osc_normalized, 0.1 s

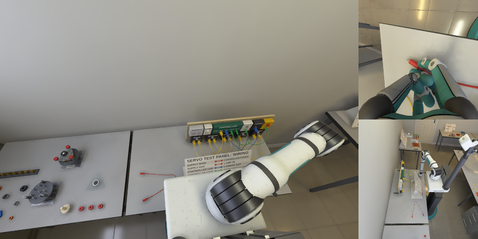R 159 -460 817, -10 -49 -87, 71 58 -40, 21, tips 0 32 88, 12 -4 147, -7 -8 126, -7 10 146, 18 4 103. Base. Camera 14 173 1875, 59 -9 -80, -14 -99 0

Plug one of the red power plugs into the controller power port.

[0.000, 0.000, 0.000, 0.000, 0.000, 0.000, 0.68, 0.000, 0.000, 0.000, 0.000, 0.000, 0.000, 0.000, 0.000, 0.000, 0.000, 0.000, 0.000, 0.000, 0.000, 0.000, 0.000, 0.000, 0.000]
